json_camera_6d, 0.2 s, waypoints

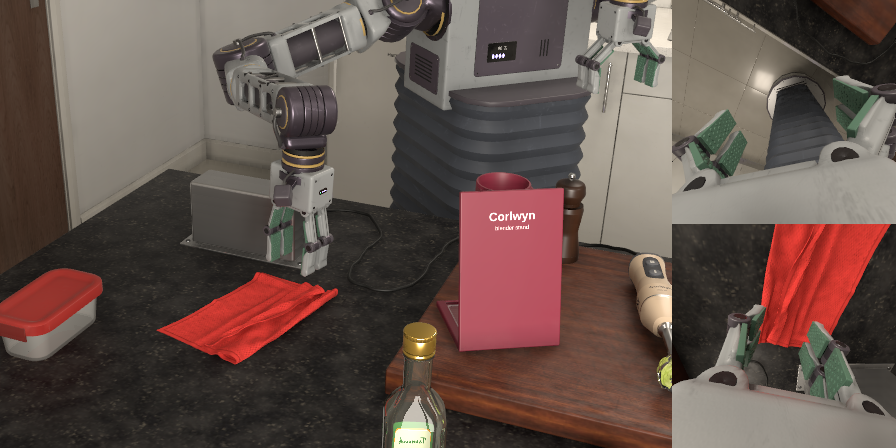R -60 46 1514, -8 90 42, -79 -31 52, 56. L 496 -243 1742, -2 91 41, -92 15 -36, 112. Camera 761, 2 -91 -41
{"right": {"position": [-0.060, 0.046, 1.514], "rotation": [-0.603, 0.296, -0.741, -0.794, -0.311, 0.522], "gripper": 0.056}, "left": {"position": [0.496, -0.243, 1.742], "rotation": [0.387, 0.389, -0.836, -0.922, 0.145, -0.359], "gripper": 0.112}}

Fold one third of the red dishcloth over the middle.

{"right": {"position": [-0.082, 0.074, 1.502], "rotation": [-0.636, 0.299, -0.711, -0.759, -0.408, 0.508], "gripper": 0.056}, "left": {"position": [0.496, -0.242, 1.741], "rotation": [0.386, 0.389, -0.836, -0.922, 0.144, -0.359], "gripper": 0.112}}
